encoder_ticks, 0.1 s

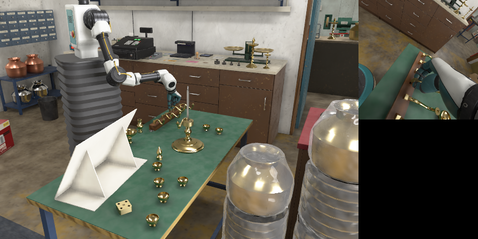R joints -2 28 92 53 -65 -32, 389 -318 85, -13 11 -98, 86 51 -6, 7, tips 15 35 126, 21 59 124, 4 55 126, -9 38 59, -21 38 54. Torso joints 461. Base. Camera -568 -1946 740, 50 79 -37, 84 -53 -1
2024,2365,3090,2651,1310,1680,7,15,35,126,21,59,124,4,55,126,-9,38,59,-21,38,54,461,0,0,2048

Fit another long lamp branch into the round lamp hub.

2014,2372,3104,2638,1329,1720,0,15,50,121,21,50,121,5,47,122,-10,38,59,-21,38,55,461,0,0,2048
